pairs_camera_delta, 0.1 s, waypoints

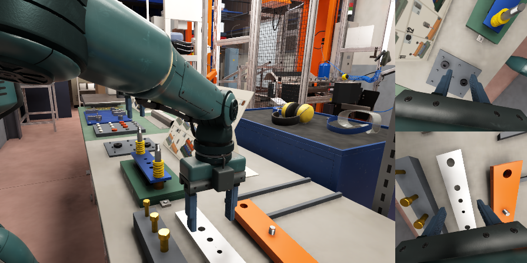R 26 162 475, -1 97 26, 90 -10 42, 70. L -228 -65 939, -1 97 26, -75 16 -64, 40. Base. Camera 337, 1 -97 -25

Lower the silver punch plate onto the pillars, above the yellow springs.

R: position x=-2 y=+30 z=+8 rotation rx=+0.0 ry=-0.6 rz=-0.2 | L: position x=+1 y=-1 z=-1 rotation rx=-0.1 ry=+0.0 rz=+0.1 | base forward=+0 left=+0 turn_left=+0.0
